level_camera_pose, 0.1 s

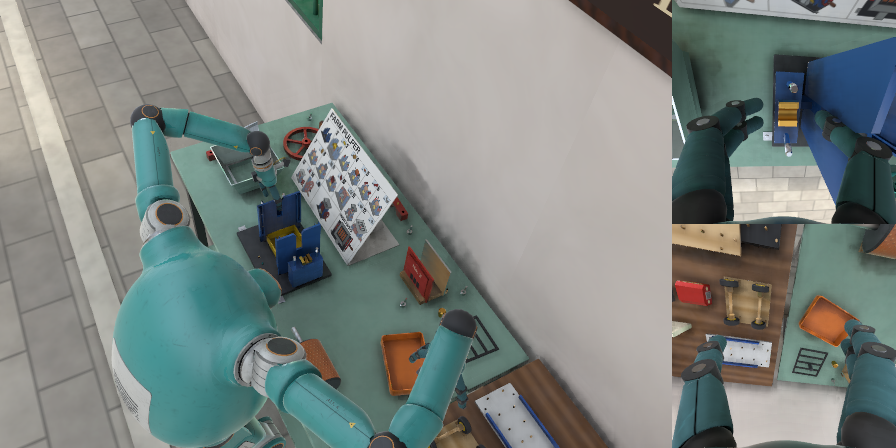R 284 1299 616, 0 100 0, -63 0 78, 126, tips 0 -75 146, 12 74 147, -12 74 147. L -142 1447 1285, 15 99 1, 46 -6 -89, 57, tips 0 43 145, 12 -31 147, -12 -31 147. Base. Camera 1581, 3 77 63, 100 -4 0
R571825404500600500437500578126t500500500i500500500m500500500 L464862571515599501546494411057t500500500i500500500m500500500 B500500500

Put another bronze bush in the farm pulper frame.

L464862570515599501544494411057t500499501
